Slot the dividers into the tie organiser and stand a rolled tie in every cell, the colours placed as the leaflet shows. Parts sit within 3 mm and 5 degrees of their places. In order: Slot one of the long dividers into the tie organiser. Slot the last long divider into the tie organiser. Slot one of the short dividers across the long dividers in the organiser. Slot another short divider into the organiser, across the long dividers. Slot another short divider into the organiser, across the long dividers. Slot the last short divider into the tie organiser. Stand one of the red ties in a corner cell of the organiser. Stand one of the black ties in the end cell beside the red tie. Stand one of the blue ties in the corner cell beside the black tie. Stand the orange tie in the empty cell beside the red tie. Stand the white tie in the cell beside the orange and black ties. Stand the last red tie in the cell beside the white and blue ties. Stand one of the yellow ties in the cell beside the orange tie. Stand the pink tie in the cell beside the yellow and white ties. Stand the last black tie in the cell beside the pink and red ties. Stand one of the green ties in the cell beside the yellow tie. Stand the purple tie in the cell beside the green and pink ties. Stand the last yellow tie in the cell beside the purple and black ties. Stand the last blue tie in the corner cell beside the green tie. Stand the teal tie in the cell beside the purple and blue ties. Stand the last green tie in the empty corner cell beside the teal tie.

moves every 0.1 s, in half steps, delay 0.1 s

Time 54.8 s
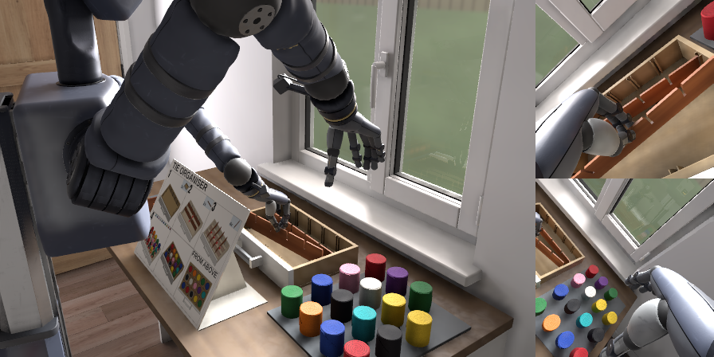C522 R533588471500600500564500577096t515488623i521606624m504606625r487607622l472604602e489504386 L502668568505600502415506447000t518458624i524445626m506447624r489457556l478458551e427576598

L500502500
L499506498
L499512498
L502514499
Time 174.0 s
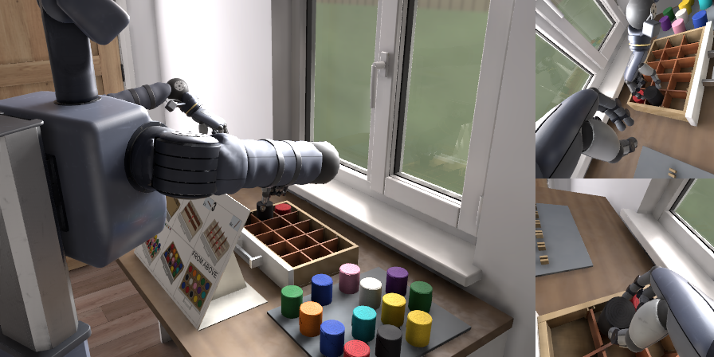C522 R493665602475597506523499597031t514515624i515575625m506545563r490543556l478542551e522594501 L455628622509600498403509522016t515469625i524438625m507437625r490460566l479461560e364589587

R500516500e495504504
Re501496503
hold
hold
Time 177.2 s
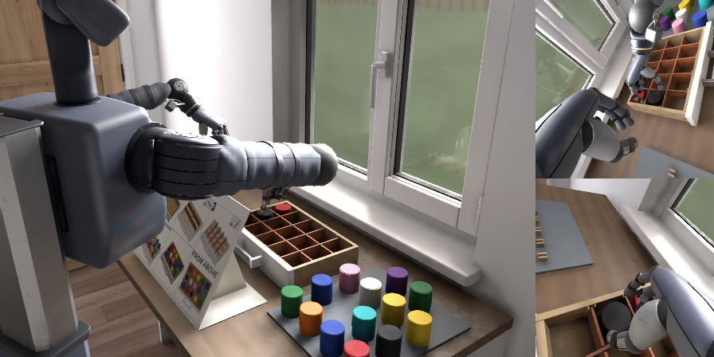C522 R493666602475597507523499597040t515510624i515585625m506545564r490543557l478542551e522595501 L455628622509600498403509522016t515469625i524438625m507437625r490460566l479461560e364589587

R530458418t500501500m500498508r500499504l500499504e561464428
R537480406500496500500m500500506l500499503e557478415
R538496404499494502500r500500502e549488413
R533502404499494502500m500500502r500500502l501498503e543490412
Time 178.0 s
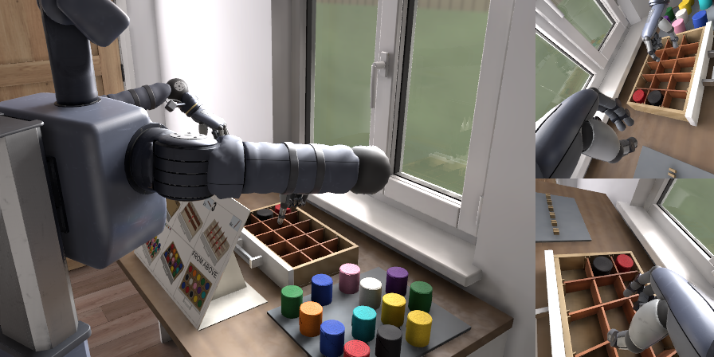C522 R506657566475597506518498598036t515512624i515582625m506543574r490541564l479538558e542586467 L455629623509600498403509522016t515469625i524438625m507437625r490460566l479461560e364589587

R536502403
R537500406499496502500r500499501
R537500406499494502500
R537500406497494501500e493476407
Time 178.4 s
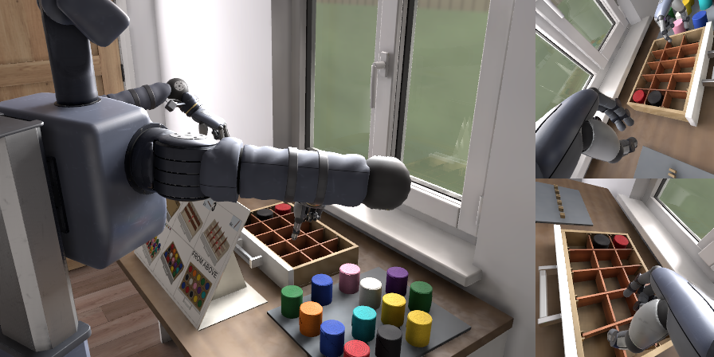C522 R515657544475597505515498599036t515512624i515582625m506543574r490541565l479539559e544583445 L455628622509600498403509522016t515469625i524438625m507437625r490460566l479461560e364589587

R535502405500494500500e486478410
R536502403500494500500
R536506403
R536516408499496502500
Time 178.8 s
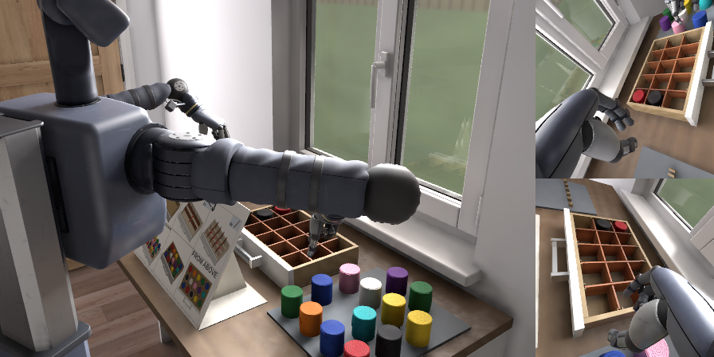C522 R523658523475597504511498599036t515512624i515582625m506543574r490540566l479539559e541579424 L455629622509600498403509522016t515469625i524438625m507437625r490460566l479461560e364589587

R526530430
R513540468
R503536495
R499518502
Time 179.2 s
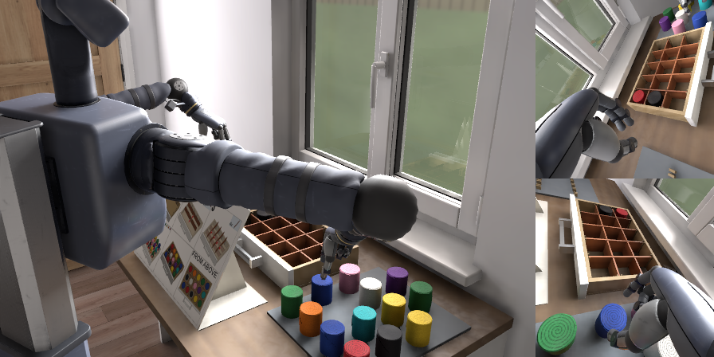C522 R528663508474596504509498600036t515512624i515582625m506543574r490540566l479539559e537579413 L455628622509600498403509522016t515469625i524438625m507437625r490460566l479461560e364589587

hold
hold
hold
hold
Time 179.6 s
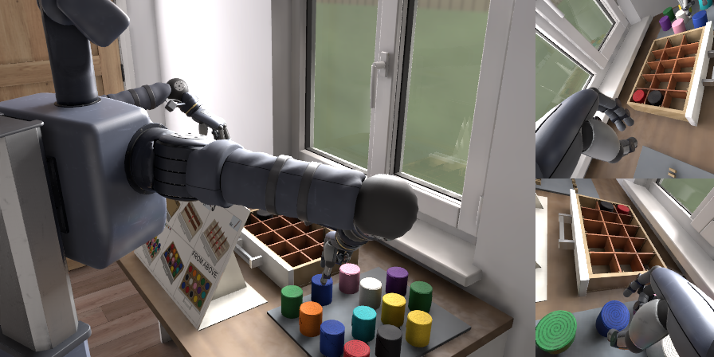C522 R528666508474596504509499600036t515512624i515582625m506543574r490540566l479539559e537579414 L455628622509600498403509522016t515469625i524438625m507437625r490460566l479461560e364589587

R498508503t500496500i500504500
R497516505
R499520502i500503500
R500522500
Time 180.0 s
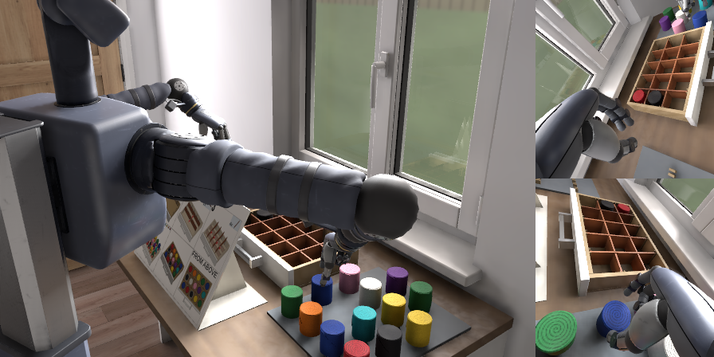C522 R528668509474596503509499600040t515509624i515585625m506543574r490540566l479539559e538580415 L455628622509600498403509522016t515469625i524438625m507437625r490460566l479461560e364589587

R499520502
R499516502
hold
hold
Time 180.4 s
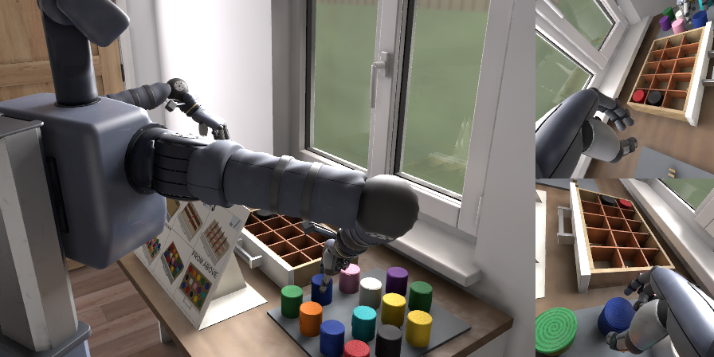C522 R528672509474596504509499600041t515508624i515585625m506543574r490540566l479539559e539581418 L455628622509600498403509522016t515469625i524438625m507437625r490460566l479461560e364589587

hold
Rt500506500i500494500
R500500500
Ri500495500
Rt500504500i500495500
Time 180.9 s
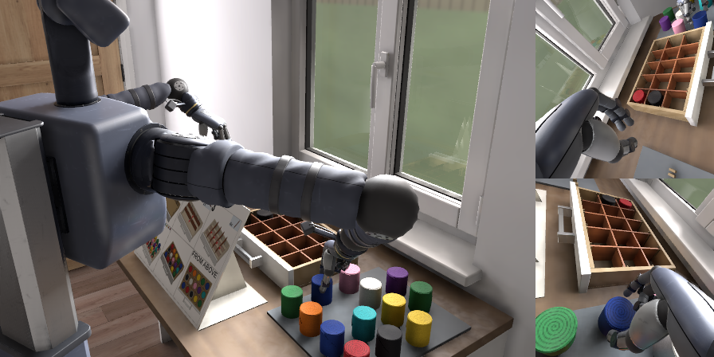C522 R528672509474596504509499600035t515512624i515581625m506543574r490540566l479539559e539581418 L455628622509600498403509522016t515469625i524438625m507437625r490460566l479461560e364589587

Ri500495500
Rt501503500i500495500
Rt501502500i501498500
Rt501507499i501494499m500500498r500500498l500500499
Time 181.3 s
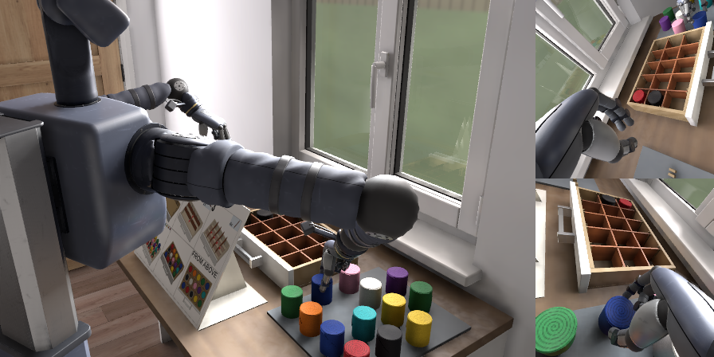C522 R528672509474596504509499600031t515514624i515577625m506543574r490540566l479539559e539581418 L455628622509600498403509522016t515469625i524438625m507437625r490460566l479461560e364589587

Rt500511499i501490499m500500497r500500497l500500497
Rm500500497r500500497l501500497
Rt500512498i501488498m500500497r500500497
Rt501512499m500500497r500500497l501501498
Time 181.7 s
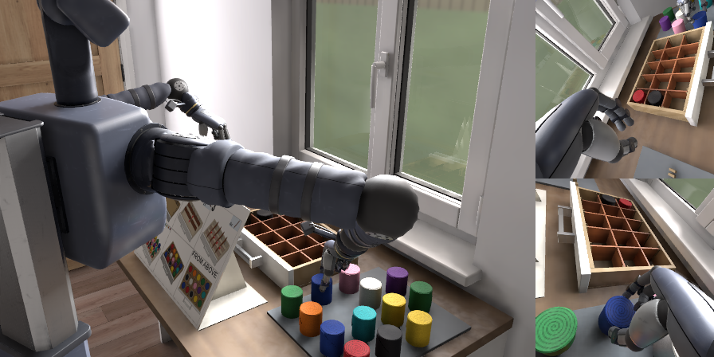C522 R528672509474596504509499600029t515516624i515576625m506543571r490540563l479539556e539581418 L455628622509600498403509522016t515469625i524438625m507437625r490460566l479461560e364589587

Ri501488498m500500497l500500498
Rm500500497r500500497l500500498
Rm500500497l500500498
R500490500m500500497r500501497l500501498
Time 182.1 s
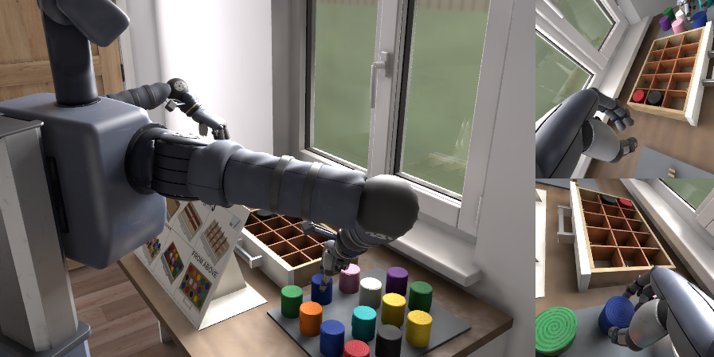C522 R528672509474596503509499600029t515515624i515576625m506543567r490540560l479540554e539581418 L455628622509600498403509522016t515469625i524438625m507437625r490460566l479461560e364589587

R500474500
R501450498m500501498l500501498
R501426498
R492420509m500501498r500501499l500501499
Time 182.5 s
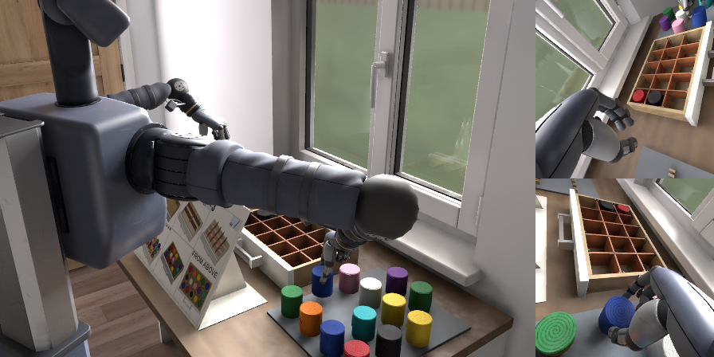C522 R528664509474596504509499600029t515515625i515576625m506544564r490541557l479541552e538579415 L455629622509600498403509522016t515469625i524438625m507437625r490460566l479461560e364589587

R481428530
R469450551
R462476568r500501499
R458492575e529500576
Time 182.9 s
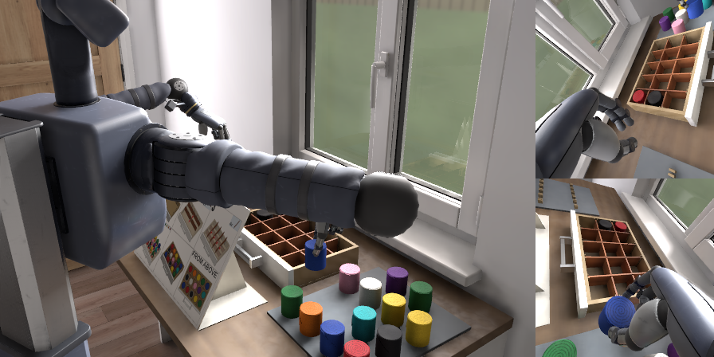C522 R523651517474597504509499600030t515516625i515576625m506545563r490542557l478542551e537578414 L455628622509600498403509522016t515469625i524438625m507437625r490460566l479461560e364589587

R456498579
R456500579
R454502575
R454502575
